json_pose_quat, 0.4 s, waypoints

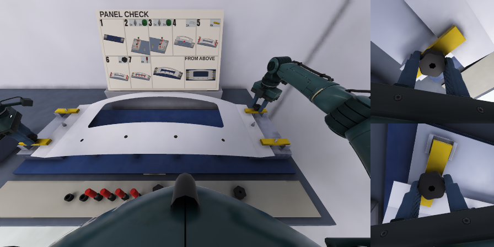R 613 -368 96, 0 -1 -100, -88 -48 0, 35. L 412 620 97, 0 -1 -100, -82 -57 1, 35. Base. Head 0 46. Camera 110 0 493, 70 0 -72, 0 -100 0
{"right": {"position": [0.613, -0.368, 0.096], "rotation": [0.002, 0.860, -0.510, 0.004], "gripper": 0.035}, "left": {"position": [0.412, 0.620, 0.097], "rotation": [0.006, 0.886, -0.464, 0.004], "gripper": 0.035}, "base": [0.000, 0.000, 0.000], "head": [0.000, 0.798]}

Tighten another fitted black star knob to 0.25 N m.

{"right": {"position": [0.611, -0.369, 0.096], "rotation": [-0.001, 0.528, -0.849, 0.005], "gripper": 0.000}, "left": {"position": [0.413, 0.620, 0.097], "rotation": [0.002, 0.570, -0.822, 0.007], "gripper": 0.026}}
